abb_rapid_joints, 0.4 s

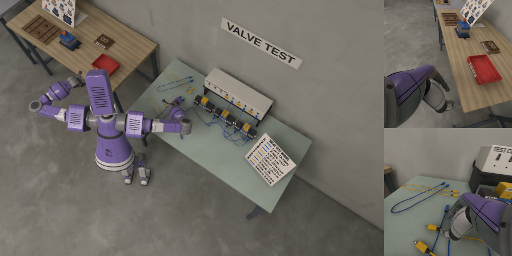R joints 46 80 -67 114 11 -41 123, 435 -356 60, 28 33 -90, 76 -64 0, 14, tips 15 27 125, 16 68 125, 7 43 74, -10 40 66. L joints 46 85 -30 132 64 -76 127, 420 300 244, 30 -54 -79, -38 -82 42, 13, tips 15 -27 124, 15 -67 125, 7 -43 74, -10 -40 66. Torso joints 495. Base. Camera -732 -589 2198, 41 2 -91, 11 -99 2
T_ROB_R: MoveAbsJ [45.6,80.5,-67.1,114.3,10.7,-41.1,123.3], vmax, fine, tool0;
T_ROB_R: g_MoveTo 13.9;
T_ROB_R: Set_thumb [14.8,26.6,124.5];
T_ROB_R: Set_index [15.6,67.7,125.2];
T_ROB_R: Set_middle [6.7,43.3,74.0];
T_ROB_R: Set_ring [-9.9,40.4,65.5];
T_ROB_L: MoveAbsJ [46.3,84.6,-29.6,131.6,63.9,-75.6,127.1], vmax, fine, tool0;
T_ROB_L: g_MoveTo 13.5;
T_ROB_L: Set_thumb [15.2,-26.7,124.1];
T_ROB_L: Set_index [14.8,-67.0,125.3];
T_ROB_L: Set_middle [6.5,-43.2,74.0];
T_ROB_L: Set_ring [-9.8,-40.1,66.1];
Set_torso [495.3];
Set_base [0.0,0.0,0.0];

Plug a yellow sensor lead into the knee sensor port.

T_ROB_R: MoveAbsJ [46.8,74.4,-67.7,108.4,11.4,-38.2,117.3], vmax, fine, tool0;
T_ROB_R: g_MoveTo 13.4;
T_ROB_R: Set_thumb [14.9,26.5,124.5];
T_ROB_R: Set_index [15.5,67.3,125.1];
T_ROB_R: Set_middle [6.6,43.4,74.2];
T_ROB_R: Set_ring [-9.9,40.4,65.6];
T_ROB_L: Set_thumb [15.3,-27.0,124.2];
T_ROB_L: Set_index [15.1,-67.3,125.2];
T_ROB_L: Set_middle [6.4,-43.8,73.8];
T_ROB_L: Set_ring [-9.8,-40.1,66.2];
Set_base [-0.1,0.2,0.0];
